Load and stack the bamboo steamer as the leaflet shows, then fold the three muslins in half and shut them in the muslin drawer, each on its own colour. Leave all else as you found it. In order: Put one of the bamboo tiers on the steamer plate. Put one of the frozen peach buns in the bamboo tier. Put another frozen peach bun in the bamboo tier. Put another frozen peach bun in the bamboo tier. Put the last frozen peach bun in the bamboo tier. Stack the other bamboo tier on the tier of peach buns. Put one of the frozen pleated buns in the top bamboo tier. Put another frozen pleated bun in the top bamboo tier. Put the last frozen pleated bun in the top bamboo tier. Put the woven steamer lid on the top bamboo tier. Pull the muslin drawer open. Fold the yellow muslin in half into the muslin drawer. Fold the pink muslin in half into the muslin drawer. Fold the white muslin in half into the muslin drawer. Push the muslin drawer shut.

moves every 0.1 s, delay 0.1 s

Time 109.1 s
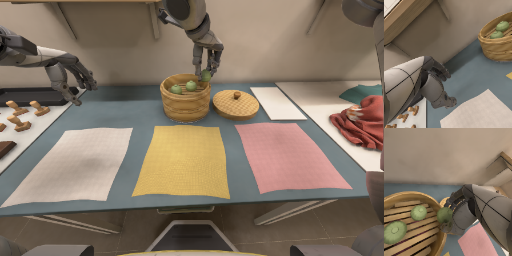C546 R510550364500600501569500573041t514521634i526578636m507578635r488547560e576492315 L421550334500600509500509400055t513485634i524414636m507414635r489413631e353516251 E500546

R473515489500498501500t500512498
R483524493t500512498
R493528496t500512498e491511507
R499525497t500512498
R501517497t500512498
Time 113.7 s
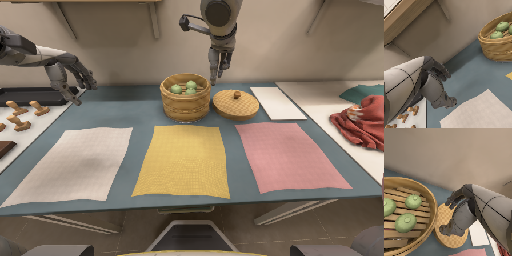C546 R525551363500600500531500595054t513516634i525586635m507586636r489543571e602496308 L421549334500600509500509400055t513485634i524414636m507414635r489413631e352516251 E500546

R542507508500483500500
R544517509500483500500e544521479
R543526509500484501500e541523479
R533532506500489501500
R520534502
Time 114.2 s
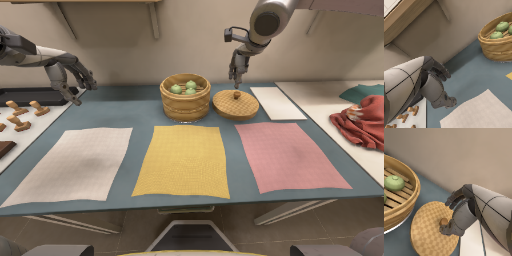C546 R544558367500600500504500600054t513516634i525586635m507586636r489543571e619504299 L421550334500600509500509400055t513485634i524414636m507414635r489413631e352516251 E500546

R508531500500499500500
R502524499
R500515499
R500509499
hold
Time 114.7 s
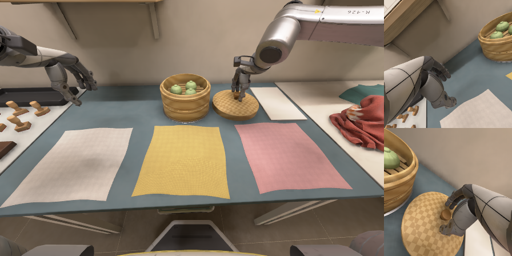C546 R549572368500600500499500600054t513516634i525586635m507586636r489543571e624511298 L421550334500600509500509400055t513485634i524414636m507414635r489413631e352516251 E500546

hold
R501499499
hold
Rt500502500i500499500m500498500
Rt501505500i500495500m500495500
Rm500495500
Rt501505500i500495500m500494500
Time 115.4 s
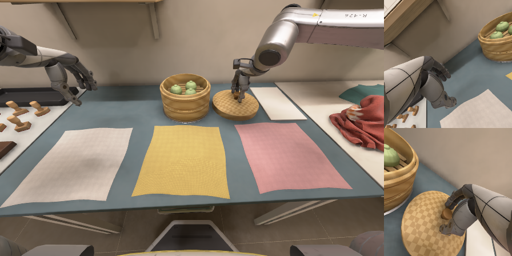C546 R549573368500600500499500600048t513519634i525583635m507582636r489543571e624512298 L421550334500600509500509400055t513485634i524414636m507414635r489413631e352516251 E500546

Rt501504500i500495500m500494500
Rt501504500m500494500
R500500499t501504500i500496500m500494500
Rt501504500i500496500m500494500
Rt501504500i500496500m500494500
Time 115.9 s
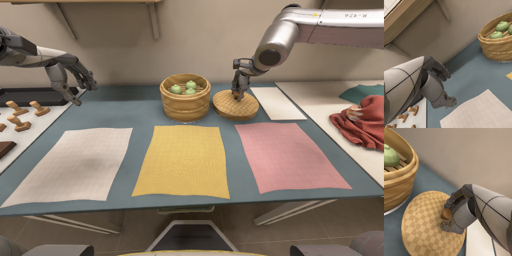C546 R549573368500600500499500600033t514525634i525576635m507573636r489543571e624512299 L421550334500600509500509400055t513485634i524414636m507414635r489413631e352516251 E500546

Rt501504500i500496500m500494500
Rt501504500i500496500m500494500
Rt501504500i500496500m500497499
Rt500499500i500496500m500500499
Rt500499500i500496500
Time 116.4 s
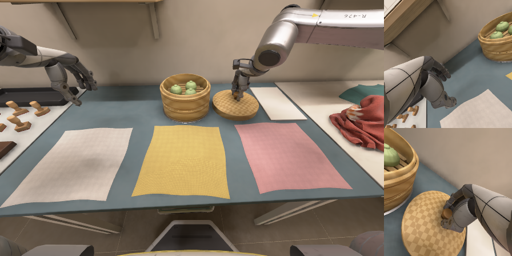C546 R549573368500600500499500600022t515530634i525570635m507566636r489543571e624512299 L421550334500600509500509400055t513485634i524414636m507414635r489413631e352516251 E500546

Rt500502500i501500500m500498500
R501500499t501512498i500496499m500493498r500500499
Rt502522494i499492497m499489496r500500497
Rt502526491i498488496m499488494
Rt501521492i498488496r500500497
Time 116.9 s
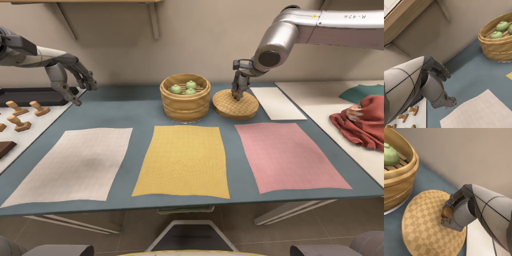C546 R549573368500600500499500600015t516534634i526568635m507563635r489543570e624512299 L421550334500600509500509400055t513485634i524414636m507414635r489413631e352516251 E500546

Rt501518494i498487496m500492496r500500497
Rt500513496i498489497m500494498r500500497
Rt500513496r500500497
Rt500514496r500501497
Rt500514496i498490497r500501497
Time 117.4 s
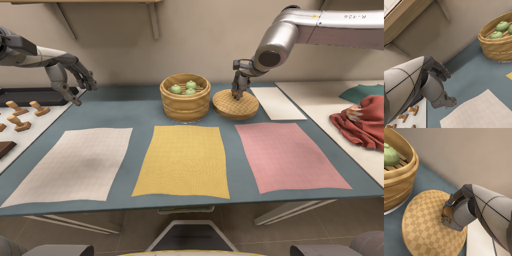C546 R549573368500600500499500600013t516535633i526567635m506562634r489544564e624512299 L421550334500600509500509400055t513485634i524414636m507414635r489413631e352516251 E500546

Rt500514495
Rt500515495r500501498
Rt499515495
Rt499515496r500501499
Rt499514496r500501499
R500498499t499515496
R501494499t499515495
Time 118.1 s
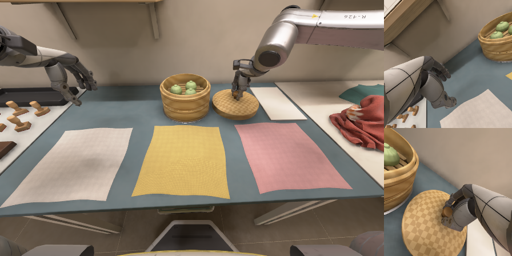C546 R549573368500600500499500600013t516535634i526567635m506561634r489546560e624512299 L421550334500600509500509400055t513485634i524414636m507414635r489413631e352516251 E500546

R501489498t499515495
R501481498t499514496m500495498
R500473498t498514496
R500464498t498516495
R501459499t499518494i498488496m500493497
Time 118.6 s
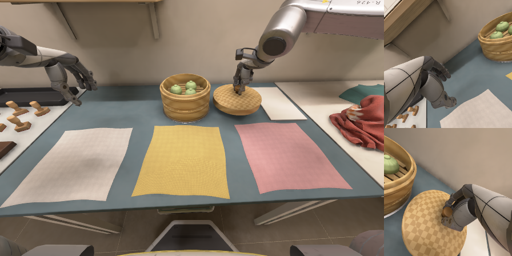C546 R549563368500600500499500600013t516535634i526567635m506561635r489546560e624509297 L421550334500600509500509400055t513485634i524414636m507414635r489413631e352516251 E500546

R501455500t499521493i498487496m500492496e495484495
R499455499t499522492e493484496
R496460499t499523492i497486496m500491496e491485499
R491468498t499523492
R479477498t499523492i497486495
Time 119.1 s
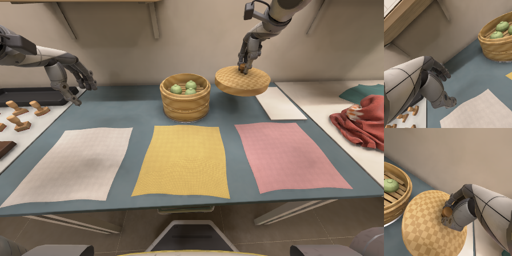C546 R548543368500600500499500600013t516535634i526567635m507561634r489546560e621501295 L421550334500600509500509400055t513485634i524414636m507414635r489413631e352516251 E500546

R466483498t499523492i498487496
R458491498t499523492
R456496498t499523492i497486495
R458500498t498523492i497487496
R459500497t498523492
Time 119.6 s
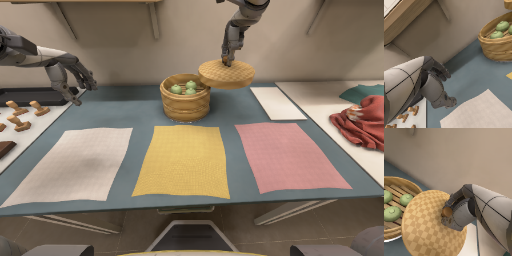C546 R528539367500600500499500600013t516535634i526567635m507561635r489546560e607496304 L421550334500600509500509400055t513485634i524414636m507414635r489413631e352516251 E500546

R459500497t498523492
R459499497t498523492e466492514
R461501497t498523492
R464501497t498523492
R467503497t498523492
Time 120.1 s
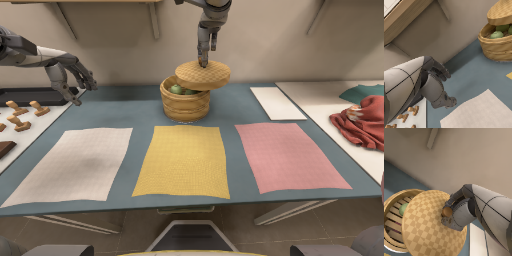C546 R508540367500600500499500600013t516535634i526567635m507561635r489546560e590493311 L421550334500600509500509400055t513485634i524414636m507414635r489413631e353516251 E500546

R469502497t498523492
R475502498t498523492
R482502498t498523492m499492496
R489502499t498523492
R494501499t498523492
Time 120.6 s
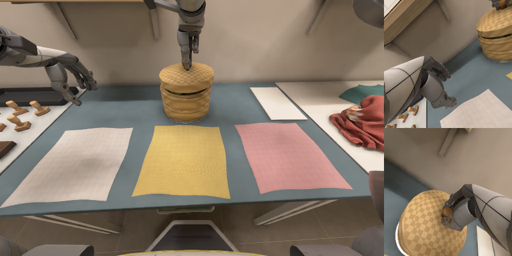C546 R496541366500600500499500600013t516535634i526567635m507561635r489546560e579492315 L421550334500600509500509400055t513485634i524414636m507414635r489413631e353516251 E500546

Rt497522492i498487496
Rt497522492
Rt497522492
Rt497522492
Rt497522492
R501500500t497522492
R501501500t497522492
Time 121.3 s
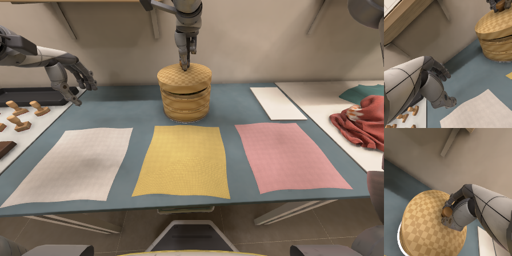C546 R495542366500600500499500600013t516535634i526567635m507561635r489546560e579492315 L421550334500600509500509400055t513485634i524414636m507414635r489413631e353516251 E500546

R502503499500500501500t497522492
R502504499t497522492
R503506499500500502500t497522492
R502507500t496522492
R502506499t496522492
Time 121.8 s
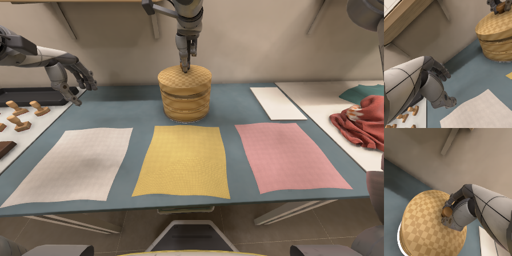C546 R495544367498600500499500600013t516535634i526567635m507561635r489546560e580494316 L421550334500600509500509400055t513485634i524414636m507414635r489413631e353516251 E500546

R502505498t496522492
R501504498t496522492
R501503499t496522492
R501502499t496522492
R501501499t496522492
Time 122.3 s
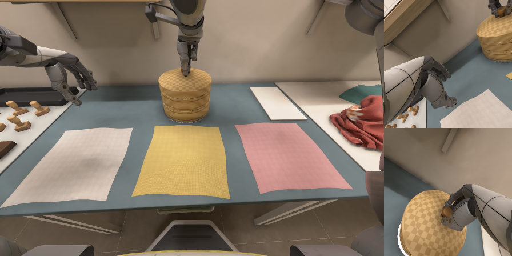C546 R495547367498600500499500600013t516535634i526567635m507561635r489546560e581495316 L421550334500600509500509400055t513485634i524414636m507414635r489413631e352516251 E500546

Rt496522492
Rt496522492
Rt496522492
Rt496522492
R501502499t496517495i498490497m500494498
Rt499506498i499497499m500498499
Rt500499500i500501500m500501500
hold
Rt500499500i500501500m500501500
Rt500499500i500502500m500502500
Rt499497500i500504500m500504500
Rt499492500i500508500m500511500r500499503
Rt498487501i500513501m500517501r500498506
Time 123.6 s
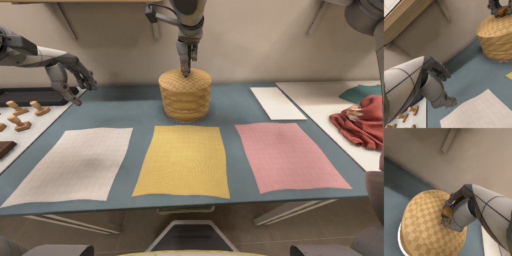C546 R495547367498600500499500600020t515531633i526570634m507566634r489546561e580495316 L421550334500600509500509400055t513485634i524414636m507414635r489413631e353516251 E500546

Rt497483500i500517501m500521500r500497507
Rt497484500i499520501m500522500r500499506
R501501500t499492500i498517499m500519499r500500505 L501499499
Rt500499500i498512499m500506500
Ri499503499m500496501r500500502
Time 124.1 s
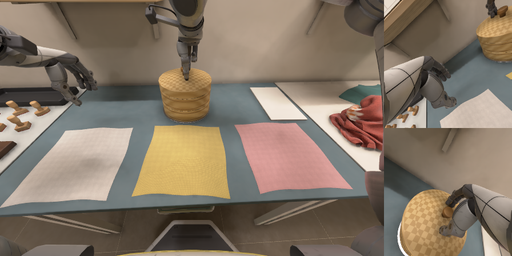C546 R495548367498600500499500600066t512513634i524596635m507595634r489544570e580495316 L421550334500600509500509400055t513485634i524414636m507414635r489413631e353516251 E500546

Rt501503500i501493501m500492501
Rt500505500i501496501m500499501
Rt501514499i501493501m500496500r500500498
Rt502523497i500490500m500491499r500500497
Rt501523495i499488499m500488498r500500497
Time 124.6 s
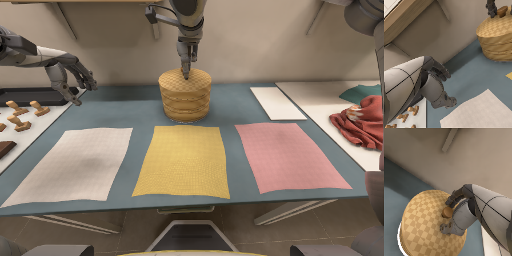C546 R495547367498600500499500600045t515526633i525587636m507587635r489544569e580495316 L421550334500600509500509400055t513485634i524414636m507414635r489413631e353516251 E500546

Rt500510498i499491499m500491499r500500497
Rt496479502i500503500m500504501r500500503
Rt496475503i501504501m500507502
Rt496475502i501506501
Rt498485500i501502500
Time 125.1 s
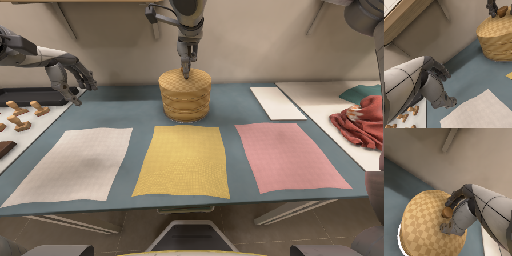C546 R495547367498600500499500600058t512511634i526586636m507584635r489544571e580495316 L421550334500600509500509400055t513485634i524414636m507414635r489413631e353516251 E500546

R501499499t500501500m500503501
R501495499t501507500i500499500
R501489499t501508500m500503501
R500481499t501505500m500501500
R503476498m500499500
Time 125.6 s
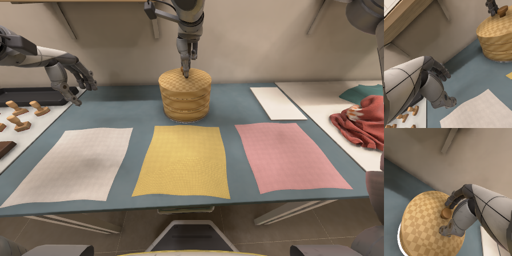C546 R495543366498600500499500600056t513514634i526586636m507587636r489544571e580494315 L421550334500600509500509400055t513485634i524414636m507414635r489413631e352516251 E500546

R519479495
R537485491
R551491488501500500500e544498481
R554495486e547500478
R552498485501500500500
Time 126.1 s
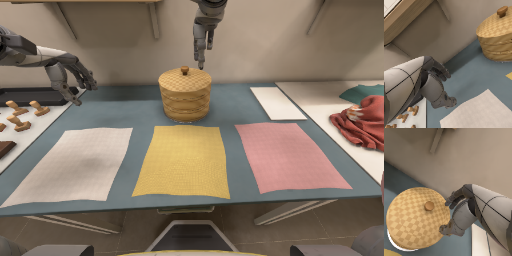C546 R510537363498600501499499600055t513515634i526586636m507586636r489544571e591492310 L421550334500600509500509400055t513485634i524414636m507414635r489413631e352516251 E500546

R548499484502500499500
R547501484502500499500
R548503484502500499500
R550504485502500499500
R550505485502500499500
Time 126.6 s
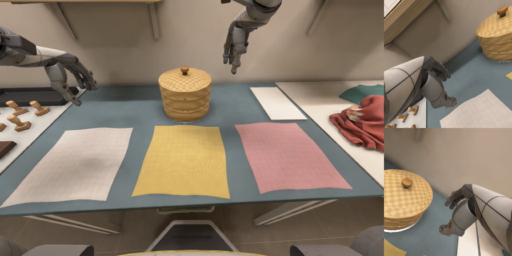C546 R537538355499600506499494600054t513515634i526586636m507586636r489544571e619496294 L421550334500600509500509400055t513485634i524414636m507414635r489413631e352516251 E500546

R548507484e537512465
R546508484501500499500e534512464
R542509485502500499500e530514466
R536511488e525514470
R526510492501501500500
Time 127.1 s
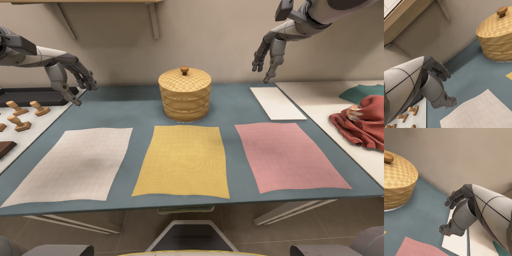C546 R559543348499600509499491600054t513515634i526586636m507586636r489544571e635503276 L421550334500600509500509400055t513485634i524414636m507414635r489413631e352516251 E500546

R517506495
R508503497
hold
hold
hold
hold
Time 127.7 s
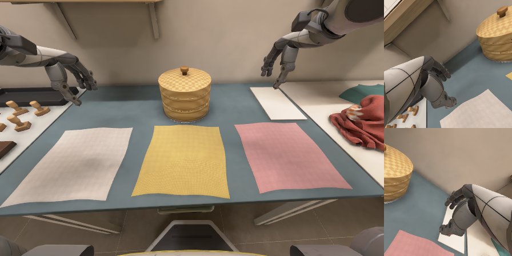C546 R563544347499600509500491600054t513515634i526586636m507586636r489544571e638505272 L421550334500600509500509400055t513485634i524414636m507414635r489413631e352516251 E500546

hold
B495500500
B486500501
B475500502
B465500503
B455500504
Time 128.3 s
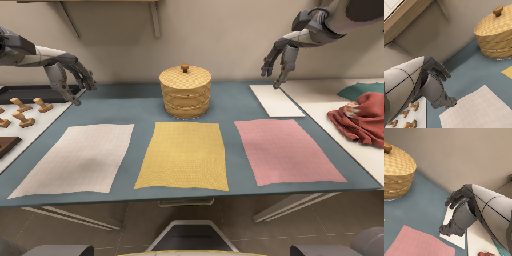C546 R563544346500600509500491600054t513515634i526586636m507586636r489544571e638504272 L421550334500600509500509400055t513485634i524414636m507414635r489413631e352516252 E500546

B447500504
B440500504
B434500505
B430499506
B428499506
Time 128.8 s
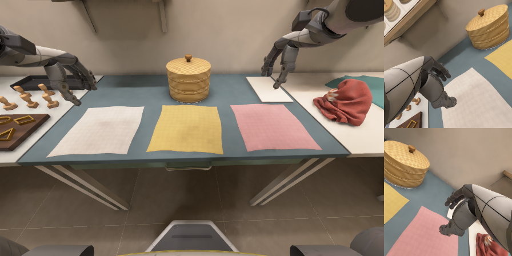C546 R563544347499600509500491600054t513515634i526586636m507586636r489544571e638504274 L421550334500600509500509400055t513485634i524414636m507414635r489413631e352516254 E500546

B428500505
B429500505
B431500505
B435499505
B441500505
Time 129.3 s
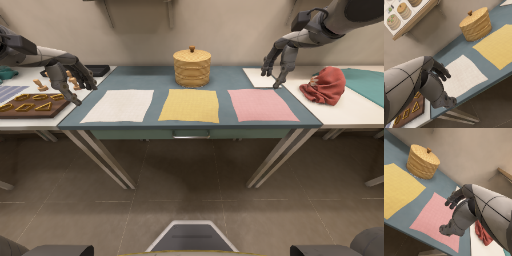C546 R563544347500600509500490600054t513515634i526586636m507586636r489544571e638505272 L421550334500600509500509400055t513485634i524414636m507414635r489413631e352516251 E500546

B449500504
B457500503
B467499503
B477500502
B488500501
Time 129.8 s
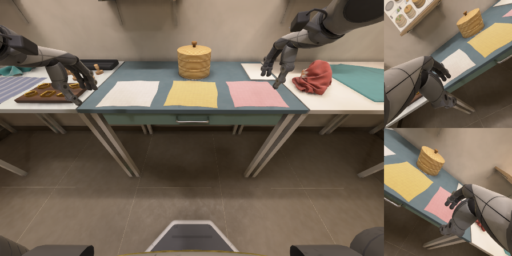C546 R563544347499600510500490600054t513515634i526586636m507586636r489544571e638505273 L421549335500600510500510400055t513485634i524414636m507414635r489413631e352516252 E500546

hold
hold
hold
hold
hold
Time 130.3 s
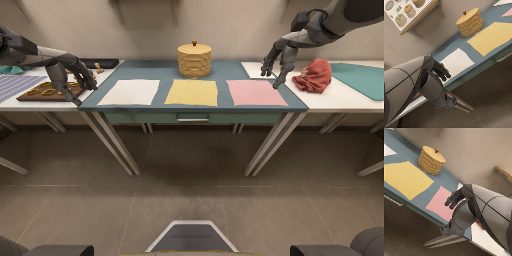C546 R563545347500600509500491600054t513515634i526586636m507586636r489544571e638505272 L421550334500600509500509400055t513485634i524414636m507414635r489413631e352516251 E500546

Rt500499500i499502500m500499499
Rt499493501i498509501m499485493
Rt497484501i495516501m499468475
Rt497483500i492521499m500465456
Rt498483497i494513498m500479460
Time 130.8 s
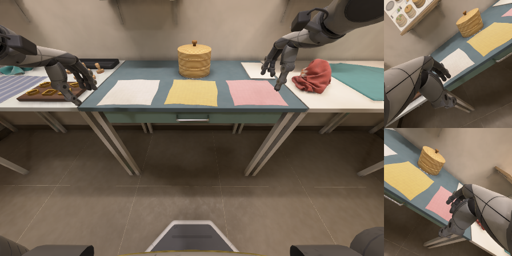C546 R563544347500600509500491600062t510500635i521604637m505553608r489544571e638505272 L421550334500600509500509400055t513485634i524414636m507414635r489413631e352516251 E500546

Ri498509498m501494477
Ri498503499m501499489
Rt500497500m500500494
Rm500500496
Rt501503501i500499500
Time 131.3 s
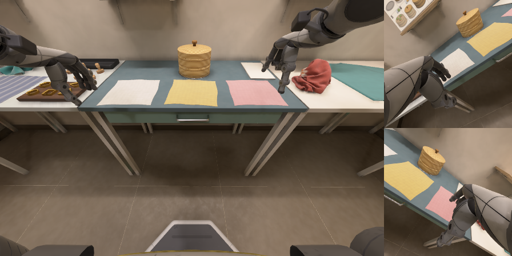C546 R563544347499600509500491600074t509489633i516612634m506547581r489544571e638505272 L421550334500600509500509400055t513485634i524414636m507414635r489413631e352516251 E500546

R498502500t501509501i500495501
R495505501t502511501i500492501
R490512503501500500500t502511500i500491500
R483518504502500500500t502510500i500491500
R477525506503500500500t502510500i500491500
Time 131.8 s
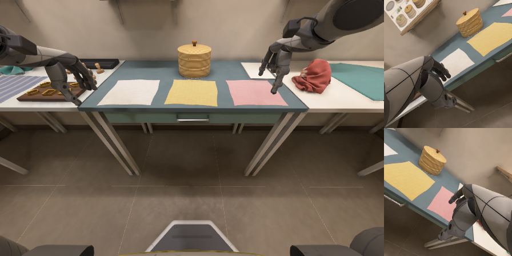C546 R560548348499599510500490599055t511503634i516601635m506547581r489544571e637505274 L421550334500600509500509400055t513485634i524414636m507414635r489413631e352516251 E500546

R472528507504500500500t502510500i500490500
R469529506504500500500t502511500i500489500
R467529503504500500500t502510500i500489500
R467528502504500500500t502509500i500489500e475500534
R467526501504500500500t501508500i500489500
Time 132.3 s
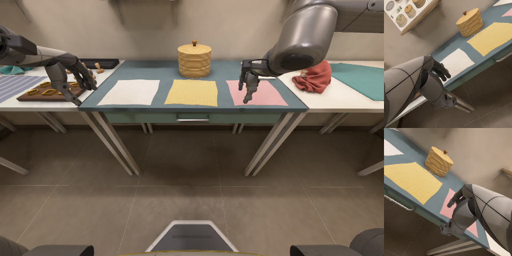C546 R545563351500599516500484599031t513519634i516585635m506547581r489544571e629505289 L421550334500600509500509400055t513485634i524414636m507414635r489413631e352516251 E500546

R466524501506499500500t501507500i500489500
R464523500509498501500t501507500i500495500
R461523499512497501500t500502500i499495500
R458523497514496501500t501503500i500496500
R455522496514496501500t500501500i500497500
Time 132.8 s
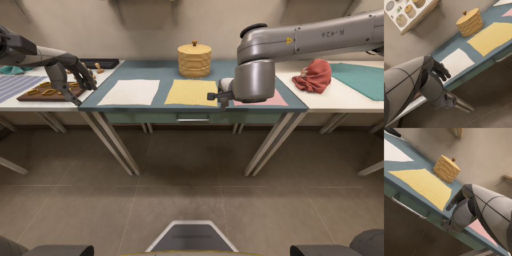C546 R527575353499595530497470595016t515528634i516573636m507547580r489544571e613507306 L421550334500600509500509400055t513485634i524414636m507414635r489413631e352516251 E500546

R454521495514496501500t500509498i501491498m500500498r500500499
R455520495515496501500t500501500i500499500m500500499r500499500
R457519495515496501500i500502500m500500501
R463519494514496501500t499498501i499504501m500500501r500500501e447520523
R471519494514496502500e446511515
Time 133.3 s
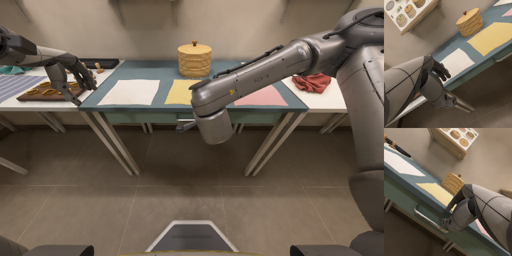C546 R502586352494584554491446583012t515530634i517570635m507547580r489543571e581519327 L421550334500600509500509400055t513485634i524414636m507414635r489413631e353516251 E500546

R480519495515496502500e449505510
R487520497515497501500e450506507 L501499499
R491521499515499501500e435495501
R494521504515500502500e420486493
R496519508515500502500e417489487
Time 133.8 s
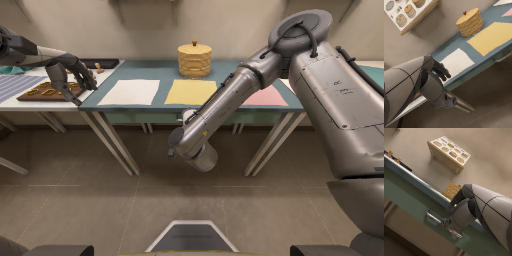C546 R494596352488567573489426566012t515531634i516571636m507547580r489543572e550517329 L421550334500600509500509400055t513485634i524414636m507414635r489413631e352516251 E500546

R499518512515501502500e428503487
R500517513514501502500e440514488
R500516513512501501500e440516483
R500512510509501501500e447513481
R500507506507502500500e461510484
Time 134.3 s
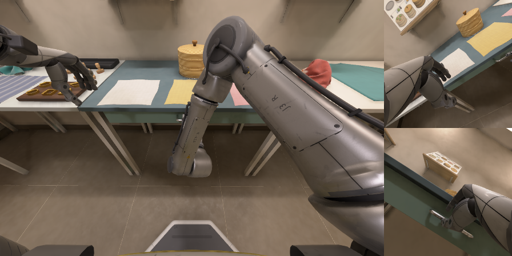C546 R493604359485548586492412548012t515531634i516571636m507547580r489543572e518522321 L422550334500600509500509400055t513485634i524414636m507414635r489413631e353516251 E500546

R501503503504502500500e481507492
hold
hold
hold
R501500501
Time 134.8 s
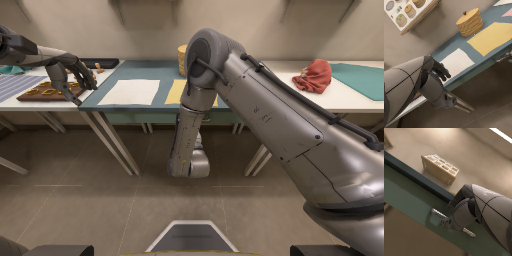C546 R493605360487545588492411545012t515531634i516571636m507547580r489543572e513524319 L422550334500600509500509400055t513485634i524414636m507414635r489413631e353516251 E500546

R501501502500501500500e504502503
R501503505499502500500e506504504
R501504508499503500500
R500504509500503500500
R500503509
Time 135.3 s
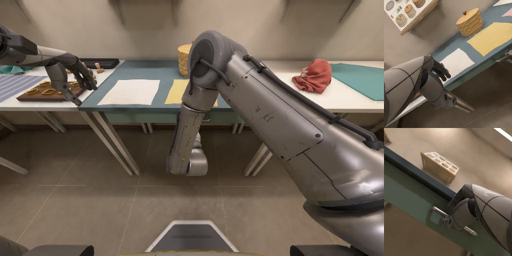C546 R493607363490546588494411546012t515531634i516571636m507547580r489543572e515525320 L422550334500600509500509400055t513485634i524414636m507414635r489413631e353516251 E500546

R500503506500502500500
R500502504
hold
hold
hold
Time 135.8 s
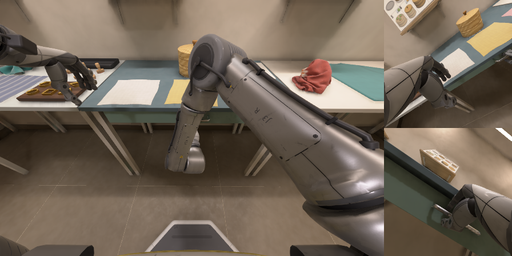C546 R493608366492546588495411546012t515531634i516571636m507547580r489543572e515526321 L422550334500600509500509400055t513485634i524414636m507414635r489413631e353516251 E500546

R501499500t501504500i501495500
Rt501505500i501494500
Rt501505500i501493500
Rt501504500i500494500
Rt500504500i500494500
Rt501504500i500499499
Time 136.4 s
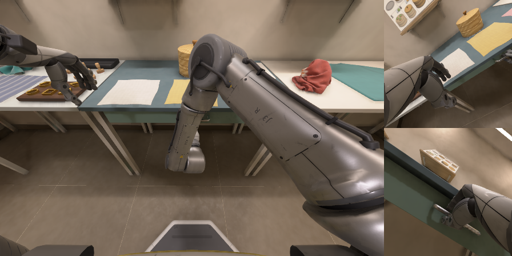C546 R493608366492546588495411546001t516538634i517564637m507547580r489543572e515526321 L422550334500600509500509400055t513485634i524414636m507414635r489413631e353516251 E500546

Rt501504500
Rt501504500
Rt501504500
Rt500504498i500494498
Rt502515494i503483494m500500497r500500497
Rt503526488i505473488
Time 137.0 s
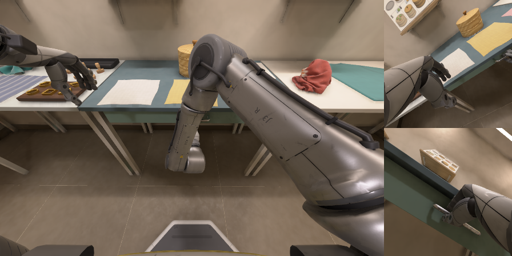C546 R493608366492546588495411546000t517542634i517563635m507547579r489543571e515526321 L422550334500600509500509400055t513485634i524414636m507414635r489413631e353516251 E500546

Rt503528487i506471486m500500496r500500497
Rt503527487m500500497r500500497
Rt502527487m500500497r500500497
Rt502527487m500500497r500500497
Rt502526487m500500497r500501497
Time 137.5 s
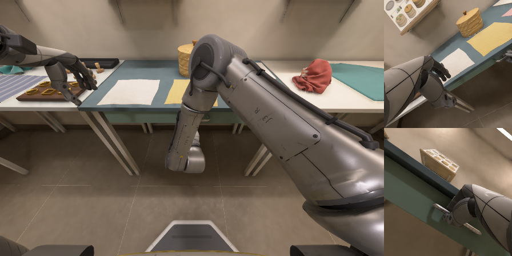C546 R493609366492546588495411546000t518544633i517560634m507547574r489544566e515526321 L422550334500600509500509400055t513485634i524414636m507414635r489413631e353516251 E500546

R500498496t502526487i505474487m500500497r500501497
R500498494t502526487m500500497r500501497
R500497490499500500500t502526488m500500497r500501497
R500497485t502525488m500500497
R499496481498499500500t502525488m500501497r500501499
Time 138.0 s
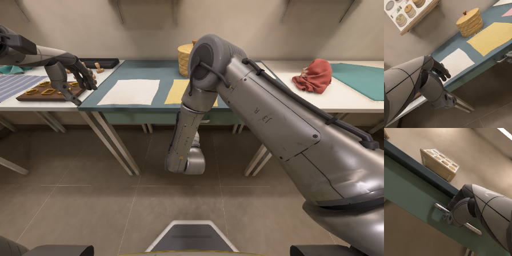C546 R493609364492547588495412547000t518545633i518560634m507548570r489545561e515526320 L422550334500600509500509400055t513485634i524414636m507414635r489413631e353516251 E500546

R499496478497499500500t502526488r500501499
R500496477496500500500t502526488
R500495477495500500500t503526488
R500495478493500500500t503526488
R499496480493500500500t503527487
